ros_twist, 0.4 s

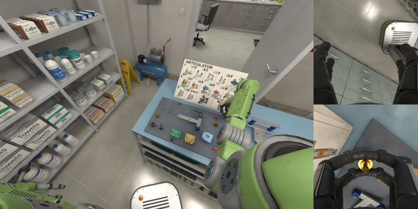R 465 -553 52, 0 0 -100, -100 -2 0, 0, tips 19 -5 130, 18 3 130, -18 3 131, -18 -4 131. L 202 461 87, 0 0 -100, 0 -100 0, 126, tips 18 74 147, 18 -74 147, -18 -74 147, -18 74 147. Base. Head -10 50. Camera 108 -15 701, 63 -11 -77, -17 -98 0

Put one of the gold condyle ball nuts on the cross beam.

right_twist: {linear: {x: -0.053, y: -0.109, z: 0.073}, angular: {x: 0.00, y: 0.00, z: 0.81}}
right_gripper: {position: 0.000}
right_thumb: {thumb_x: 0.000, thumb_y: -0.007, thumb_z: 0.008}
right_index: {index_x: 0.000, index_y: 0.010, index_z: 0.013}
right_middle: {middle_x: 0.000, middle_y: 0.010, middle_z: 0.011}
right_ring: {ring_x: 0.000, ring_y: -0.010, ring_z: 0.011}
left_twist: {linear: {x: 0.000, y: 0.000, z: 0.000}, angular: {x: 0.00, y: 0.00, z: 0.00}}
left_gripper: {position: 0.126}
left_thumb: {thumb_x: 0.000, thumb_y: 0.000, thumb_z: 0.000}
left_index: {index_x: 0.000, index_y: 0.000, index_z: 0.000}
left_middle: {middle_x: 0.000, middle_y: 0.000, middle_z: 0.000}
left_ring: {ring_x: 0.000, ring_y: 0.000, ring_z: 0.000}
cmd_vel: {linear: {x: 0.000, y: 0.000}, angular: {z: 0.000}}
head: {pan: 0.00, tilt: 0.00}
